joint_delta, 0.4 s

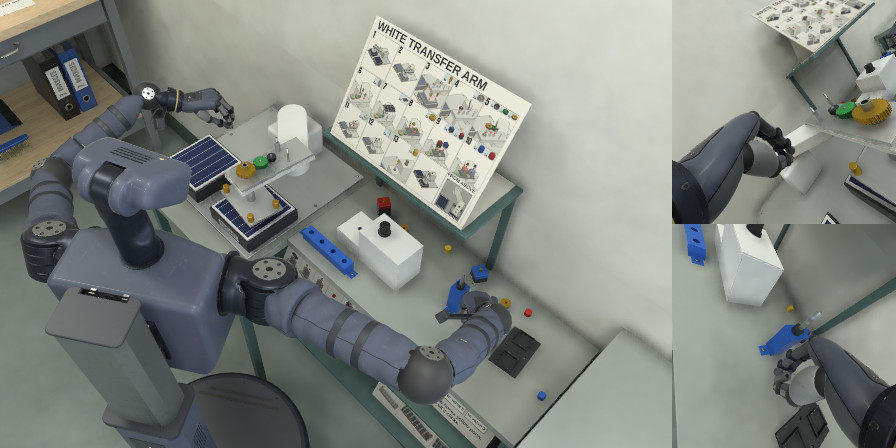R joints 72 116 -106 94 137 -32 -64, 277 -629 808, 0 0 -100, 99 16 0, 5, tips 15 35 124, 24 55 125, 7 57 125, -10 42 56, -22 42 51. L joints 68 37 -59 77 114 -49 -49, 651 83 987, 20 -48 -86, -32 79 -52, 0, tips 15 -41 124, 23 -50 125, 7 -50 125, -10 -41 61, -22 -40 55. Torso joints 635. Base. Camera -496 -497 2101, 61 15 -78, 22 -98 -2

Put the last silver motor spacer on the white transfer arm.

R345538671690374565710495t502514495i498493497m500494497r500500500l501500500 Lt500496499i499502499m500502499r500500501l500500500 B500500500
